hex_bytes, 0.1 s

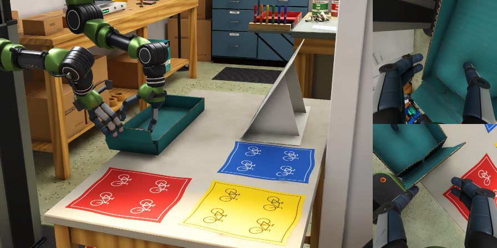R -231 527 1433, 47 88 5, 56 -26 -78, 64, tips 0 -41 145, 12 40 147, -12 40 147. L -185 561 1605, -59 80 -4, 80 59 -9, 82, tips 0 68 148, 12 -31 146, -12 -31 147. Base. Camera 621, 0 34 94, 100 1 0

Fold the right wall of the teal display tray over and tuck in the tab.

8008018068367F68B37DD8008008008008008008008008008008008008008008004F1800800800800800800800800800800800800
